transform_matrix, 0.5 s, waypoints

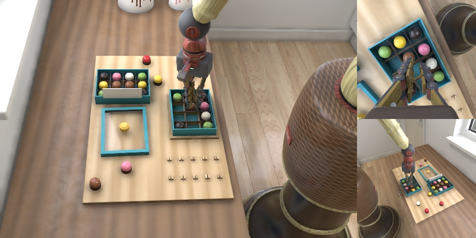R 492 -72 861, -10 -1 -99, -93 34 9, 13. Base. Camera 572 798 1722, -3 -68 -74, -100 -4 7
matrix: -0.340 -0.935 -0.103 0.492 -0.939 0.343 -0.013 -0.072 0.048 0.093 -0.995 0.861; gripper: 0.013
base: 0.000 0.000 0.000

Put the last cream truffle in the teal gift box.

matrix: 0.257 -0.952 -0.167 0.493 -0.966 -0.257 -0.023 -0.059 -0.021 0.167 -0.986 0.861
